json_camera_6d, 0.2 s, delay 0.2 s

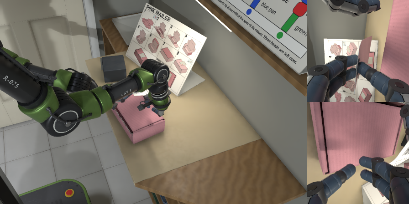R -3 18 1161, -20 25 95, -54 -84 11, 5, tips 0 -12 146, 12 11 147, -12 11 147. L -88 -47 1193, 84 -18 51, -21 75 63, 0, tips 0 6 145, 12 -6 147, -12 -7 146. Base. Camera 961, 1 -71 -70
{"right": {"position": [-0.003, 0.018, 1.161], "rotation": [-0.819, 0.486, -0.306, -0.537, -0.837, 0.108], "gripper": 0.005, "thumb": [0.000, -0.012, 0.146], "index": [0.012, 0.011, 0.147], "middle": [-0.012, 0.011, 0.147]}, "left": {"position": [-0.088, -0.047, 1.193], "rotation": [0.496, 0.636, -0.591, -0.215, 0.749, 0.626], "gripper": 0.000, "thumb": [0.000, 0.006, 0.145], "index": [0.012, -0.006, 0.147], "middle": [-0.012, -0.007, 0.146]}, "base": [0.000, 0.000, 0.000]}

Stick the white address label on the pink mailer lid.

{"right": {"position": [-0.003, 0.018, 1.161], "rotation": [-0.819, 0.486, -0.306, -0.537, -0.837, 0.108], "gripper": 0.006, "thumb": [0.000, -0.012, 0.146], "index": [0.012, 0.011, 0.147], "middle": [-0.012, 0.011, 0.147]}, "left": {"position": [-0.090, -0.020, 1.171], "rotation": [0.490, 0.615, -0.618, -0.165, 0.761, 0.627], "gripper": 0.000, "thumb": [0.000, -0.003, 0.142], "index": [0.012, 0.003, 0.143], "middle": [-0.012, 0.002, 0.143]}, "base": [0.000, 0.000, 0.000]}
